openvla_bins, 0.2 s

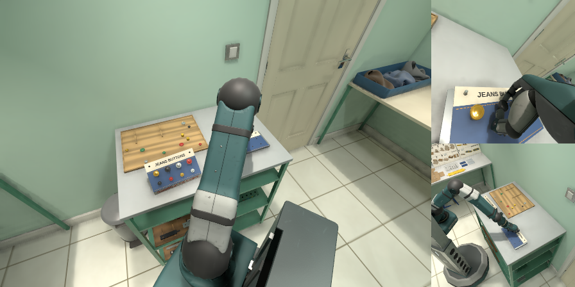R 133 -6 1010, -6 67 74, 37 -67 64, 11, tips 17 28 106, 18 64 107, 6 43 69. Base. Head -60 46. Camera 748, 0 -70 -72

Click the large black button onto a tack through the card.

129 129 129 128 128 128 25 128 128 128 128 128 128 128 128 128 128 128 128 128 128
